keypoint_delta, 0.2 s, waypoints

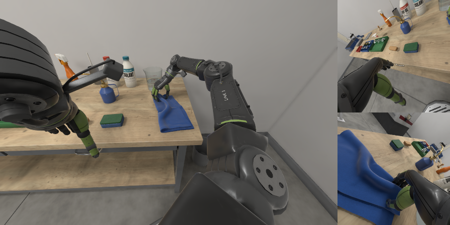R -42 371 599, -1 100 0, -90 -1 -44, 44, tips 15 17 125, 21 76 125, 4 77 125, -12 77 122, -27 79 110. L -210 229 180, 0 100 0, 73 0 -68, 96, tips 15 12 123, 21 -106 124, 4 -106 125, -13 -107 122, -28 -104 102. Head -47 39. Camera 395, 0 63 78, 100 0 0

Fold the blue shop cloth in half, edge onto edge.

R500500500479500490520500510t500512500i500488500m500488500r500488500l500492500 L500500499501500501501500501
